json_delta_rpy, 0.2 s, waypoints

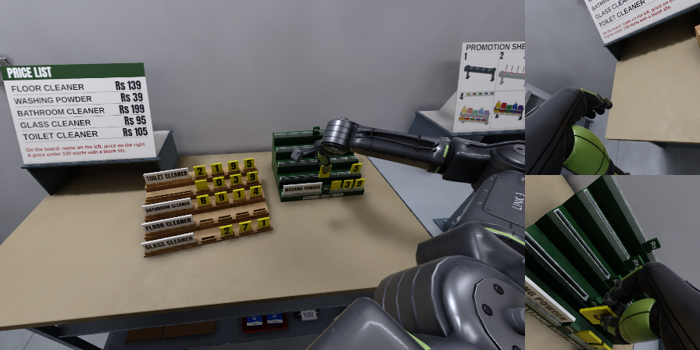R 418 -544 137, -11 -33 -94, 89 -45 5, 1, tips 15 39 125, 24 54 125, 6 54 126, -10 43 56, -22 42 51. L 450 275 336, 0 0 -100, -100 0 0, 96, tips 15 12 123, 21 -106 124, 4 -106 125, -13 -107 122, -28 -104 102. Base. Head -36 40. Camera 90 -51 568, 62 -45 -64, -59 -81 0

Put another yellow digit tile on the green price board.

{"right": {"position": {"x": -7.2, "y": -52.1, "z": -2.1}, "rotation": {"roll": -0.3, "pitch": -0.4, "yaw": -0.8}, "grip": 0.00, "thumb": {"thumb_x": 1.9, "thumb_y": 10.5, "thumb_z": -4.1}, "index": {"index_x": -1.6, "index_y": -4.8, "index_z": -2.0}, "middle": {"middle_x": -0.5, "middle_y": -5.5, "middle_z": -2.8}, "ring": {"ring_x": -0.3, "ring_y": -0.6, "ring_z": 0.3}, "little": {"little_x": 0.5, "little_y": -0.4, "little_z": 0.3}}, "left": {"position": {"x": 0.2, "y": 0.1, "z": -0.3}}, "base": {"forward": -0.1, "left": -0.1, "turn_left": 0.0}}
